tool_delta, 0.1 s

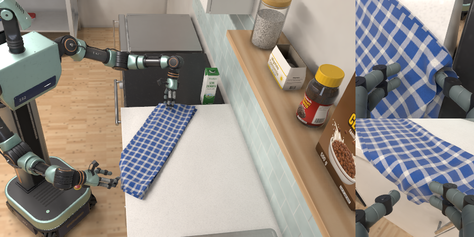R -177 1268 957, 73 50 46, 61 -18 -78, 41, tips 0 -30 146, 12 28 147, -12 28 147. L 54 1257 1453, -12 87 -48, -31 43 85, 49, tips 0 38 145, 12 -28 147, -12 -28 147. Camera 2194, 6 68 73, 100 -9 0

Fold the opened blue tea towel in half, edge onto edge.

R499501500500500500508t500496500i500505500m500504500 L500501499500500500507t500505500i500498500m500498500
